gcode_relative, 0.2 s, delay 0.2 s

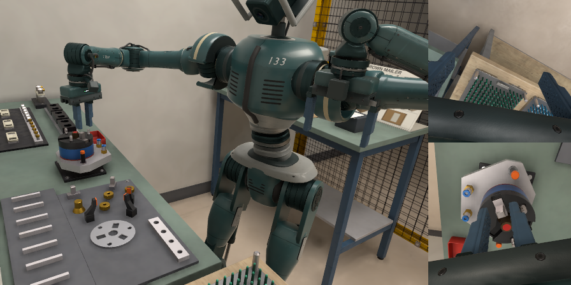R 409 -415 164, 0 0 -100, 99 11 0, 26. L 253 291 302, 0 0 -100, 0 100 0, 110. Base. Camera 934 519 536, -72 -58 -38, -64 76 6

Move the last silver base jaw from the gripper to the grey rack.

T1 G91 G1 X0.0 Y-1.8 Z-18.1 A-0.1 B-0.1 C0.7 S26.0
